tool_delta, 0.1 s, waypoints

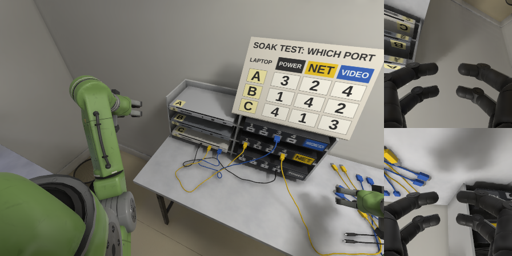R 556 579 289, 9 78 62, -99 -1 16, 22, tips 18 -19 130, 18 19 130, -18 19 131, -18 -20 130. L -252 392 545, 0 71 70, -100 1 -1, 25, tips 19 20 130, 18 -21 130, -18 -20 130, -18 20 131. Base. Head 25 41. Camera 1498, 0 66 75, 100 0 0

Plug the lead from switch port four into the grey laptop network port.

R533403523496505493501t500500500i500500500m500499500r500500500 L494521504506494506501t500500501i500500500m500500501r500500499 B500500500
